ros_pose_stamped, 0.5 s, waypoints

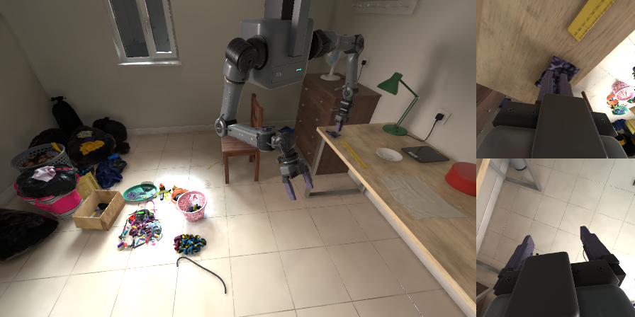R 445 -249 1013, 57 0 -82, 0 -100 0, 94. L 107 618 858, 0 0 -100, -10 -99 0, 16. Base. Camera 762 -790 1607, -65 47 -60, 59 81 0
right_pose: {position: {x: 0.4453, y: -0.2494, z: 1.0129}, orientation: {x: -0.955, y: -0.001, z: -0.297, w: 0.001}}
right_gripper: {position: 0.0940}
left_pose: {position: {x: 0.1066, y: 0.6182, z: 0.8582}, orientation: {x: 0.999, y: -0.050, z: 0.000, w: 0.002}}
left_gripper: {position: 0.0155}
base: {forward: 0.0000, left: 0.0000, turn_left: 0.000}

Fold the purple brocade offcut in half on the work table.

left_pose: {position: {x: 0.0842, y: 0.6221, z: 0.8523}, orientation: {x: 0.976, y: -0.220, z: 0.003, w: 0.000}}
base: {forward: 0.0002, left: 0.0001, turn_left: 0.000}
